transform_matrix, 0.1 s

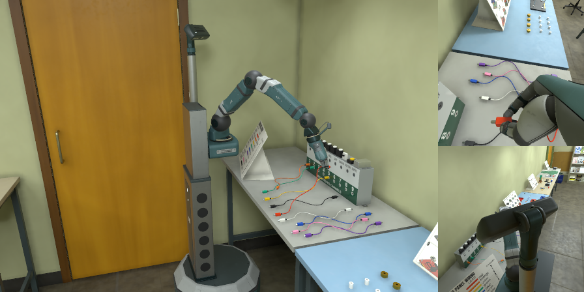R 440 -511 209, 50 24 -84, -30 -86 -42, 0, tips 12 37 123, 17 56 124, 7 45 63. Base. Camera -444 -1901 812, 24 93 -30, 97 -26 -3
matrix: 0.814 -0.302 0.496 0.440 -0.462 -0.855 0.236 -0.511 0.353 -0.421 -0.835 0.209; gripper: 0.000; thumb: 0.012 0.037 0.123; index: 0.017 0.056 0.124; middle: 0.007 0.045 0.063
base: 0.000 0.000 0.000

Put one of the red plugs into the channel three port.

matrix: 0.806 -0.392 0.443 0.416 -0.557 -0.757 0.343 -0.494 0.201 -0.523 -0.828 0.254; thumb: 0.023 0.071 0.104; index: 0.023 0.024 0.105
